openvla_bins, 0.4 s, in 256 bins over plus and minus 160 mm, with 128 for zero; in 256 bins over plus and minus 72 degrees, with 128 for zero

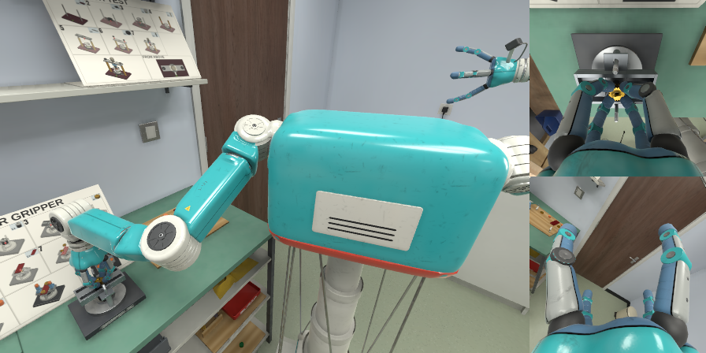R 574 -303 722, -79 -15 59, 60 -28 75, 126, tips 0 -73 123, 72 0 123, 0 72 123, -72 0 123. L -465 288 675, -1 90 44, -11 -44 89, 15, tips 0 13 124, 15 0 123, 0 -15 124, -14 0 123. Base. Camera 668, 1 -89 -45

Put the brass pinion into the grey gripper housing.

128 128 128 128 128 128 255 128 128 128 128 128 128 128 128 128 128 128 128 128 132 130 128 128 128 0 128 128 128 128 128 128 128 128 128 128 128 128 128 128 128
